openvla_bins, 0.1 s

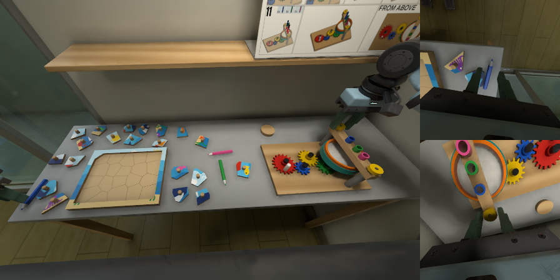R 424 -48 489, 0 62 78, -100 -2 2, 34. L -547 160 421, 0 62 78, -99 -8 6, 35. Base. Head -3 52. Camera 1236, 0 -62 -78

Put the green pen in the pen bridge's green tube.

128 126 126 128 128 128 79 128 128 128 128 128 128 81 128 128 128 128 128
